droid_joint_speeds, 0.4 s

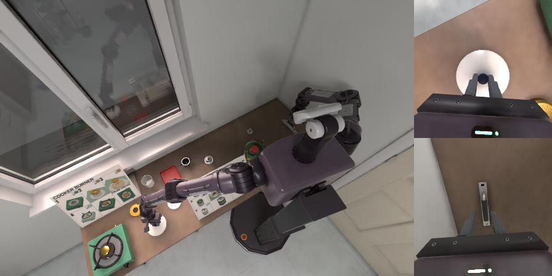R joints 78 49 -118 63 -52 9 98, 509 -426 874, 0 0 -100, -19 98 0, 35. L joints 40 69 -123 36 -27 32 66, 149 740 805, -23 8 -97, 33 94 0, 23. Torso joints 879. Base. Camera -147 378 2118, 51 -9 -85, -31 -95 -8

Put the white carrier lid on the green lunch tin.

[0.00, 0.00, 0.00, 0.00, 0.00, 0.00, 0.00, 0.68, 0.38, 0.26, -0.03, 0.35, -0.30, -0.20, -0.24, 1.00, 0.000, 0.000, 0.000, 0.000]
